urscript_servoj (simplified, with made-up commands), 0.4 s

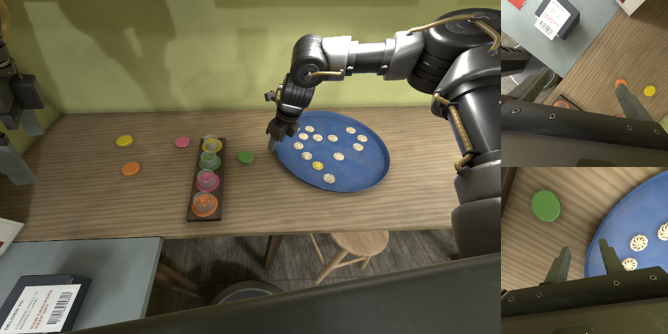R joints 103 26 -107 97 -68 5 -59, 574 -169 87, 14 11 -98, 65 -76 0, 48. L joints 156 25 -133 122 -77 49 93, 383 305 327, -11 28 -95, 93 36 0, 110. Torso joints 656. Base. Head -9 52. Camera 125 -12 545, 61 -9 -78, -15 -99 0
right: servoj([1.8031, 0.4525, -1.8753, 1.6978, -1.1915, 0.0849, -1.0214])
right: rq_move(144)
left: servoj([2.7213, 0.4321, -2.3167, 2.1276, -1.3408, 0.8509, 1.6219])
left: rq_move(0)
set_torso([0.656])
set_base([0.000, 0.000, 0.0000])
set_head([-0.1512, 0.9000])

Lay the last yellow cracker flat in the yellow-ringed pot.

right: servoj([1.8175, 0.7098, -1.8947, 1.8745, -1.2004, 0.0540, -1.1329])
set_base([0.000, 0.000, -0.0005])
